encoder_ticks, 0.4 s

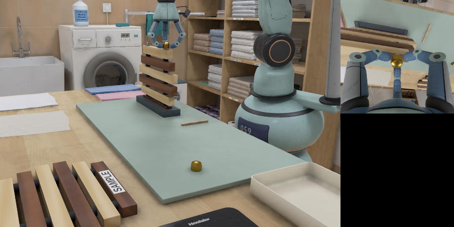R joints 30 -2 111 4 65 -91, 326 -185 252, 0 0 -100, 52 86 0, 32, tips 0 -24 132, 21 12 133, -21 12 133. Torso joints 280. Base. Camera 1039 795 363, -58 -77 -28, -80 60 1
2395,2026,3306,2094,2788,1013,32,0,-24,132,21,12,133,-21,12,133,280,0,0,2048

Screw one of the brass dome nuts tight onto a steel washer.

2395,2026,3306,2095,2787,430,25,0,-19,132,16,9,132,-17,9,133,280,0,0,2048
